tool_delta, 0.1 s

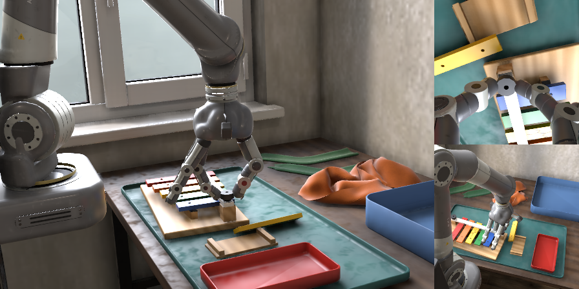R -1 353 1014, 0 100 0, -100 0 -1, 21, tips 0 -24 175, 30 105 172, 0 20 178, -30 103 173. Camera 1197, -1 25 97, 100 5 0

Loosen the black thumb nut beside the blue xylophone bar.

R497494500500500500486t500518492i500501499m500471487r500505496
